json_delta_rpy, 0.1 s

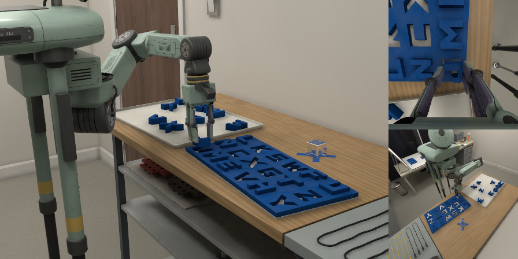R 499 -141 65, -1 -11 -99, -99 10 0, 40. Base. Camera -225 -1324 517, 49 82 -30, 86 -52 -2

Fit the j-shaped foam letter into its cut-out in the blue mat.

{"arm": {"position": {"x": -0.2, "y": -0.2, "z": -2.3}, "rotation": {"roll": -0.2, "pitch": 0.2, "yaw": 0.3}, "grip": 0.32}}
